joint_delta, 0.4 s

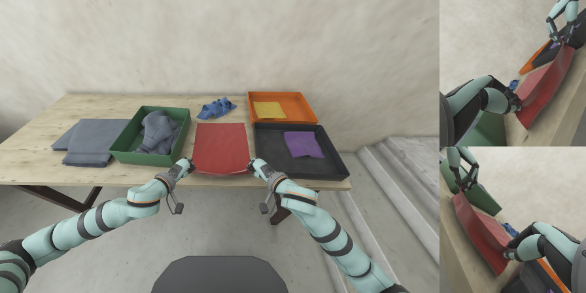R joints 11 31 -25 133 22 -58 40, 452 -112 861, 48 24 -84, 76 36 54, 0, tips 13 33 106, 17 43 106, 4 39 106. L joints 26 50 -45 133 9 -60 74, 452 102 861, 49 -24 -84, -76 37 -54, 0, tips 13 -35 105, 19 -42 106, 3 -43 106. Torso joints 207. Base. Head 0 40. Camera 163 0 1327, 65 0 -76, 0 -100 0

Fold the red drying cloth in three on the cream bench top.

R648471528458689216593500t501516494i499490496m500496498 L641486518461788312506500t500487495i498509496m500505498 B500500500
